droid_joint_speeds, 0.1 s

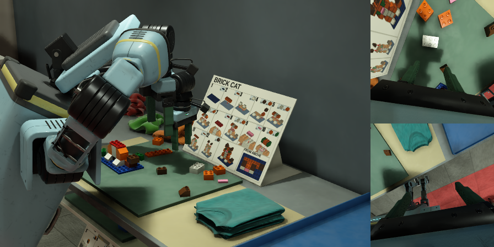R joints 27 125 47 120 -40 101 -129, 317 -294 1139, 0 0 -100, 0 -100 0, 110. L joints 130 31 -92 92 -83 92 2, 548 146 906, -1 0 -100, -86 -52 1, 60. Torso joints 330. Base. Camera -165 -1648 1613, 36 88 -31, 92 -38 -1

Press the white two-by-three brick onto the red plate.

[0.01, 0.02, 0.01, -0.01, 0.02, 0.01, 0.00, 0.00, -0.17, -0.35, -0.07, -0.52, -0.11, -0.15, 0.05, 0.45, -0.006, 0.000, 0.000, 0.00]
